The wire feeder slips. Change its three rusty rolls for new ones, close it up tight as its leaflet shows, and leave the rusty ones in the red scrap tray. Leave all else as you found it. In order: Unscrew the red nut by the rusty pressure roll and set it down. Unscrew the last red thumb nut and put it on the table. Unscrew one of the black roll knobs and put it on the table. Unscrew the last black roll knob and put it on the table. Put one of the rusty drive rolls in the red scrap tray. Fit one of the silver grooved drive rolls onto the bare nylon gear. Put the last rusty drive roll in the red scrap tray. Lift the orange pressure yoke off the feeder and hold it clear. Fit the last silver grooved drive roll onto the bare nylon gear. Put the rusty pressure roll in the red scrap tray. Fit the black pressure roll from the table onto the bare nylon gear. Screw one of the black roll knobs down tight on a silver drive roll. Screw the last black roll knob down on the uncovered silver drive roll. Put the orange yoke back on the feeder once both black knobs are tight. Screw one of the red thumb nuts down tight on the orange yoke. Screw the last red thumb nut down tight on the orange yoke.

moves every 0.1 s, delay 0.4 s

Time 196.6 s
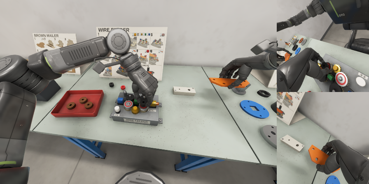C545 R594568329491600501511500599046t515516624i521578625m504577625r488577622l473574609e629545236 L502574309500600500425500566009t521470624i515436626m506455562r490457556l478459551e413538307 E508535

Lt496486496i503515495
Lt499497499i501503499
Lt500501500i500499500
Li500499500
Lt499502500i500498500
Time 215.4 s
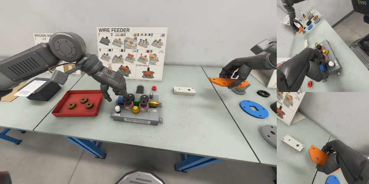C545 R595567329491600501511500599046t515516624i521577625m504577625r487577622l473574609e629545237 L475572313493600501400493507022t515481624i516430625m506456574r490460566l479461559e384542290 E508535

L504499472i500491501
L492498475
Rt501521496i500489498r500497500 L482499486i501503500
L478500497i501505500
L480500509
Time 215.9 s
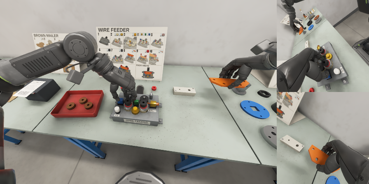C545 R594568329491600501511500599046t515516624i521577625m504577625r487577622l473574609e629545236 L483573311493600500400493507026t515481624i514422625m506456574r490460566l479461559e390540294 E508535

L487500517
L498499521e505499505
L508500521e514495512
L518500514i498496500
L524500503i498493500
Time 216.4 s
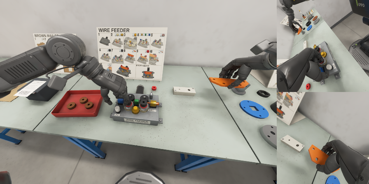C545 R595568329491600501511500599047t515516624i521578625m504577625r487577622l473574609e629545237 L475573309493600501400493507025t515481624i516426626m506456574r490460566l479461559e384542290 E508535

L526500489i498490500
L524499479i499488501
L515499480i500491501
L505498491i500498500
Li501503500
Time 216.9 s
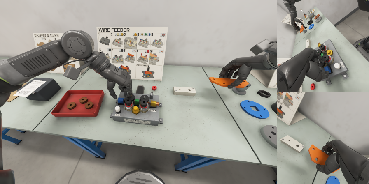C545 R595568329491600501511500599047t515516624i521578625m504577625r487577622l473574609e629545236 L481572315493600501400493507021t515481624i515432624m506456574r490460566l479461559e389541293 E508535

hold
hold
L491499491i500502500
L481499483
L475499486500500500500
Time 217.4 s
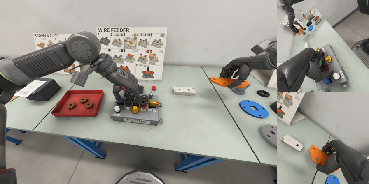C545 R594567329491600501511500599047t515516624i521578625m504577625r487577622l473574609e629545237 L486572310493600501400493507026t515481624i515423625m506456574r490460566l479461559e392540296 E508535

L475499496
L479500509
L486500517
L498499521e505499505
L508499521e512496511
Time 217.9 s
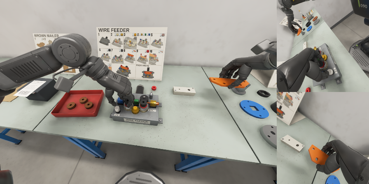C545 R594567329491600501511500599047t515516624i521578625m504577625r487577622l473574609e629545237 L479572306493600501400493507025t515481624i515425625m506456574r490460566l479461559e386541292 E508535

L518500514i499496500
L523500503i498493501
L522500489i498490501
L517500480t500497500i499492502
L514502481499501497500
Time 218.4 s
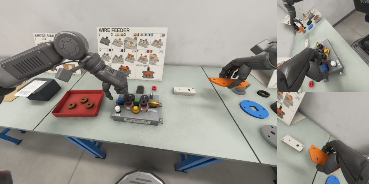C545 R595567329491600501511500599047t515516624i521578625m504577625r487577622l473574609e629545237 L477572315493600500400493507022t515481624i516432625m506456574r490460566l479461559e386542291 E508535

L510502491500497493500
L505502500500481494500i501503500
L501501502500463497500
L499499500501453499500i500503500e492481489
L500499498501449500500
